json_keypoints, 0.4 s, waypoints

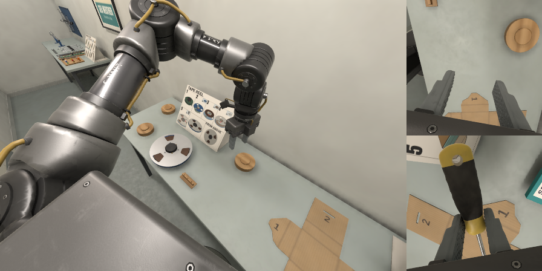R 394 -535 162, 20 10 -97, -90 -37 -22, 27. L 499 104 337, -1 -3 -100, 87 -50 0, 52. Base. Head 30 46. Camera 120 40 750, 60 35 -72, 50 -87 0
{"right": {"points": [370.3, -547.1, 278.8, 415.0, -525.9, 167.0, 373.1, -543.3, 156.7]}, "left": {"points": [500.4, 106.8, 456.7, 530.2, 85.7, 336.9, 468.0, 121.6, 336.6]}, "base": [0.0, 0.0, 0.000], "head": [0.522, 0.804]}

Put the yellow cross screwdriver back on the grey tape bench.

{"right": {"points": [360.7, -599.3, 258.0, 384.4, -592.2, 140.1, 364.6, -594.5, 137.7]}, "left": {"points": [500.6, 107.0, 456.6, 530.4, 86.0, 336.8, 468.1, 121.8, 336.6]}}
